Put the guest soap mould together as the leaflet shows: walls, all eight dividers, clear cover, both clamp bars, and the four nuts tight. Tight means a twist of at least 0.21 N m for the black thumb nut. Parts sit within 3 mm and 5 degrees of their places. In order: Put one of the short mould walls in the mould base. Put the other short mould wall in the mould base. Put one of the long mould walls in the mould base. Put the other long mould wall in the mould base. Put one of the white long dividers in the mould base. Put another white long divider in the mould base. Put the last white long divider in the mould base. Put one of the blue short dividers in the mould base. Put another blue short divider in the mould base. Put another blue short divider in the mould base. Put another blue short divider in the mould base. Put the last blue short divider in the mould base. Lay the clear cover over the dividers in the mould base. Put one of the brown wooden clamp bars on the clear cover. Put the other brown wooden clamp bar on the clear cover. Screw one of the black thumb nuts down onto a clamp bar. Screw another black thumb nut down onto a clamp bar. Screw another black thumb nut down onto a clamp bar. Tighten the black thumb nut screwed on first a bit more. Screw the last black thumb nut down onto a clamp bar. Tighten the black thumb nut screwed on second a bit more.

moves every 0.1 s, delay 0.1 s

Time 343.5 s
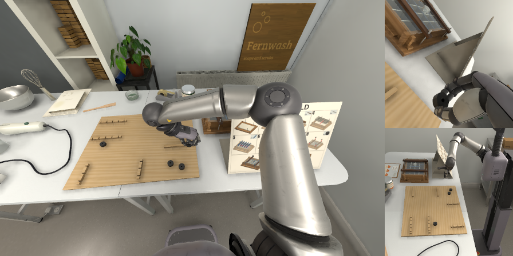C548 R497606324500600499600500509019t512523605i520556606m505554605r492535547e541540301 E494549

B528475500
R503501505500500501500 B536467500
B543461500
B548457500
B550455500
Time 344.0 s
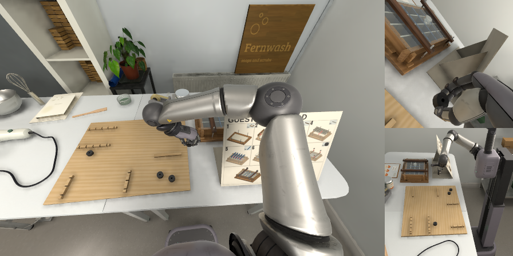C548 R497606324500600500600500509019t512523605i520556606m505554605r492535547e542540301 E494549

B550455500
B548457500
B545460500
B539465500
B531472500
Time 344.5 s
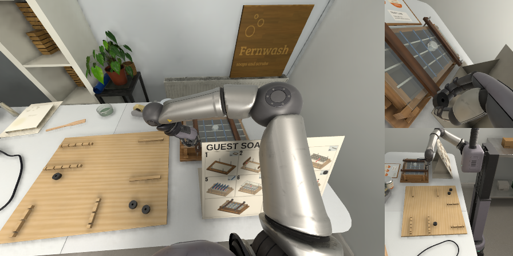C548 R497606324500600500600500510019t512523605i520556606m505554605r492535547e541540300 E494549

B522480500
B512489500
hold
hold
hold
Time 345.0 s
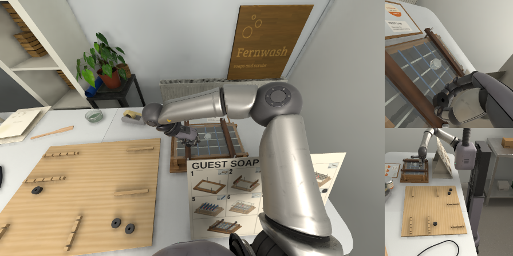C549 R497606323500600500600500509019t512523605i520556606m505554605r492535547e540539300 E494549

hold
hold
hold
hold
hold
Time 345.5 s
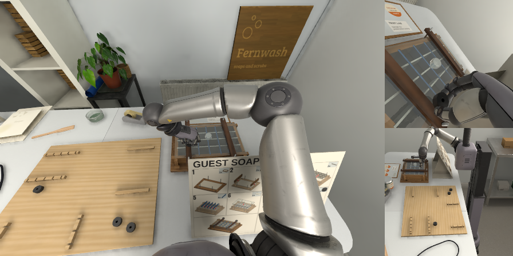C548 R497606324500600500600500510019t512523605i520556606m505554605r492535547e541540301 E494549

R499499492e498493496
R499500484e496486492
R499499475e494480488
R499499470e494479487
R500502473e494485490
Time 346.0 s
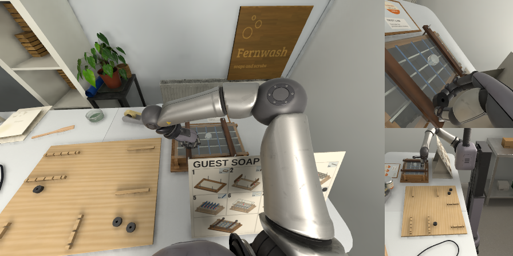C548 R497606320500600500600500510019t512523605i520556606m505554605r492535547e540536298 E494549

R500506480
R500506489
hold
hold
hold
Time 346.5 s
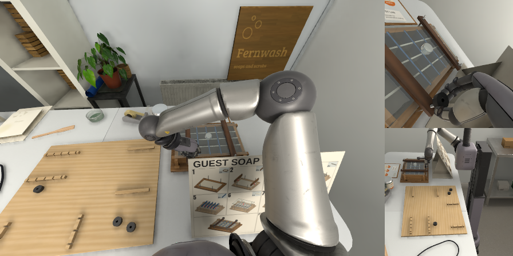C548 R497608313500600500600500509019t512523605i520556606m505554605r492535547e539532296 E494549

R499504497
R499508496
R500511496
R500510498
R500507499
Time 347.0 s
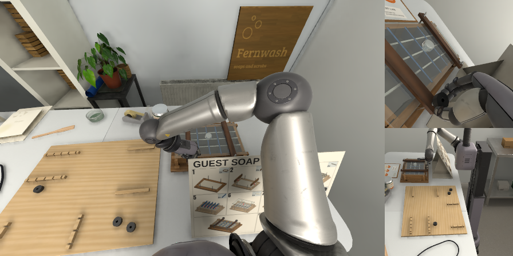C548 R497610312500600500600500510019t512523605i520556606m505554605r492535547e538533297 E494549

hold
hold
hold
R499501499t502518495i499488497m499493497r500501499
R499503500t503523493i499486496m499491496
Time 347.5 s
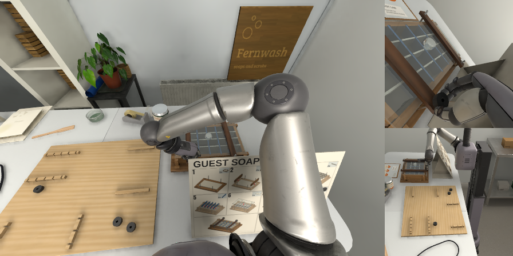C548 R497612312500600500600500510019t512523605i520555606m505554605r492535547e538534297 E494549

R500505500t503523492m499490496
R500506501500502499500t503524492
R500504500500507499500i497486495
R500503501500514500500
R500502501500523500500
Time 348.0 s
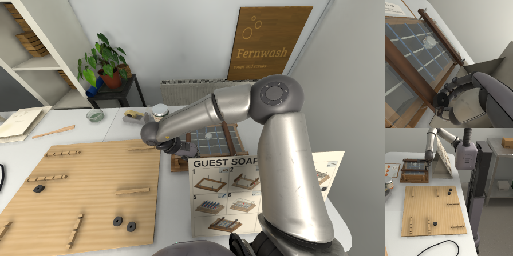C548 R497614312501600500600499505018t511523605i522554606m504553605r492536547e537535298 E494549

R500502500500531500500
R500502500500542500500
R500502500499550500500t507524491i497488496
R501502500499555500500
R501502500499557500500
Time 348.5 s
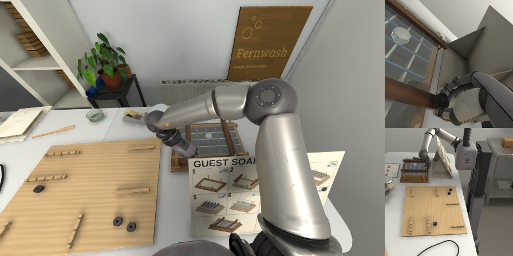C548 R497614312500600500588500453018t510523605i521554606m504553605r492536547e537537300 E494549

R501502500500557500500
R501502500500556500500
R501502499500551500500e531512504
R502502499499544500500e535518505
R502502499499535500500e532518504
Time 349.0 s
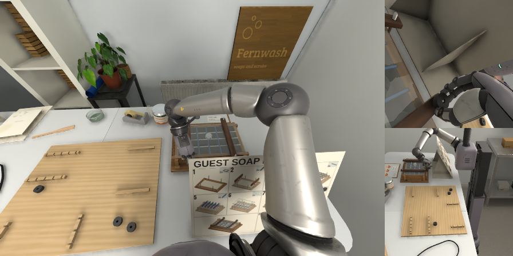C548 R497614312499600500528500404018t510523604i521554606m504552605r492536547e545540301 E494549

R502502499499526500500e525514502
R502502499500516499500t508525492i498487496m501492497
hold
hold
hold
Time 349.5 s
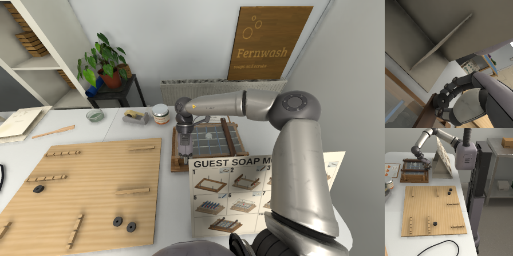C548 R497614312500600500499500400018t510522605i521553606m505552605r492536547e555545302 E494549

hold
R502502499500506500500
R502502499500513500500e514508500
R502502499500524500500t509525491
R502502499499531500500e528509495
R502502499499530500500e527509494
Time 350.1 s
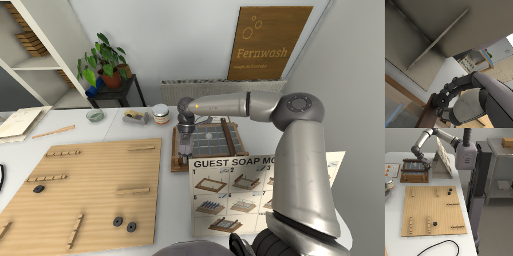C548 R497614312499600500486500401018t511523605i521553606m505552605r492536547e558546302 E494549

R502502499499525500500e525511495
R502502498500515500500
hold
hold
hold
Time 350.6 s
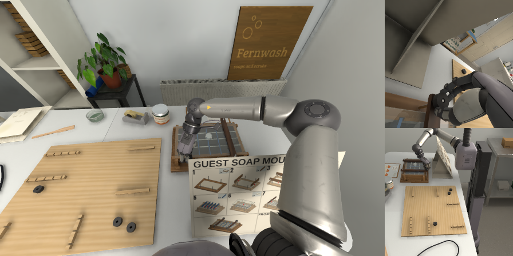C548 R497614312499600500456500410018t511523605i521554606m505553605r492536547e566549300 E494549

R503502498500510500500
R503502497500521500500
R503502497500537500500
R503502497499547499500
R502502497499546500500t509525491i497486495m499491496
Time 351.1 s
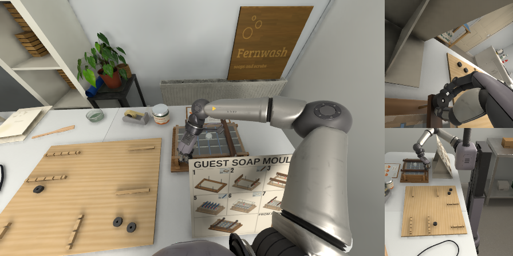C548 R497614312499600501443500418018t512523605i521554606m505553605r492536547e571548297 E494549

R502502497499538500500
R502502496499523500500
hold
hold
R501502496500501500500
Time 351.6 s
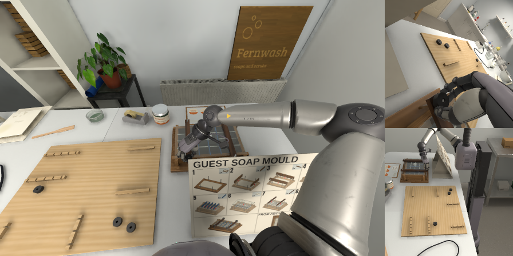C548 R497614312499600500408499460018t512523605i521554606m504552605r492536547e578544290 E494549

hold
hold
R500499498500500500500i496485495m501492497
hold
hold
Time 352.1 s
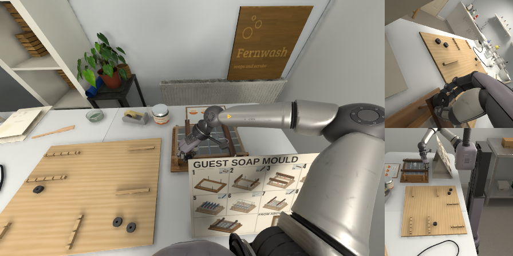C548 R497614312499600501408499461018t513523605i521554606m504552605r492536547e578544290 E494549

hold
Rt504525491
R500499498
hold
Rt502525491
hold
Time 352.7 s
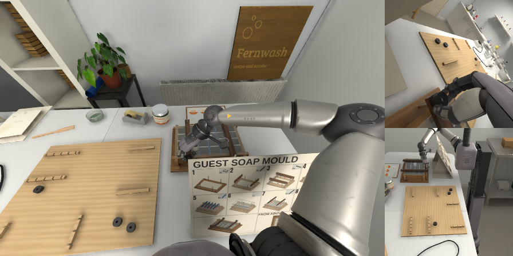C548 R497614313499600501408499461018t516523605i520555606m505552605r492536547e578544290 E494549

R499499499
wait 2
Rt501524491
Rt501521493i499486495m500494497
R500501497t500509498i500494499m500497499
R501503495500500499500t500499500i500501500m500501500
R501503494500494499500t500498500i499502500m500502500
R501503495499487499500t501497500i499503500m500503500
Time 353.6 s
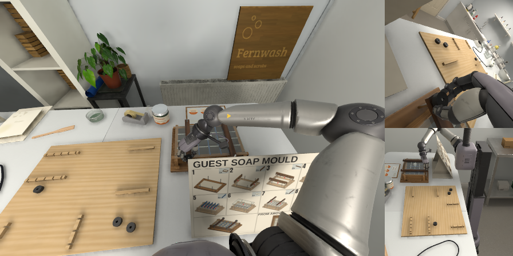C548 R497614312499600501408499461020t515522605i521556606m505552605r492536547e578544291 E494549

R500501496499476500500t501497500i499504500m500504500
R500500498500466500500t500492500i500508500m500509500r500499503
R499499499500455500500t498494499i500506499m500510499r500498505
R499499500500446500500t498496500i500503499m501508500r500498506
R498499500500440500500m500502500r500498505
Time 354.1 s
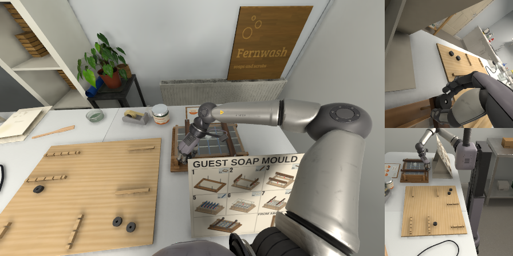C548 R497615312499600500428500430035t515515605i520564606m505562605r492535549e572548296 E494549

R498499499500437500500t499501500r500499504
R498499499500436500500m500498500
R498499499500436500500
R499499499501436499500
R499499499501437499500r500500501
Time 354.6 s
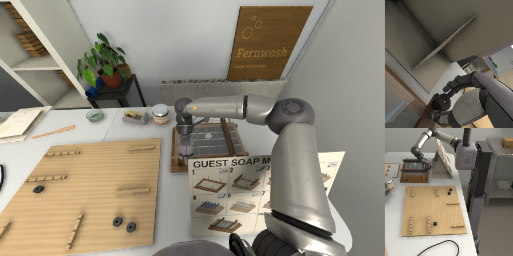C548 R497614312499600499512499401037t513515605i519564605m505564605r492533555e555551304 E494549

R499499498501437499500e469488499
R499498498500437500500e470476493
R499498499500437500500e472465486
R500498499500437500500e479466484
R500499499500445499500
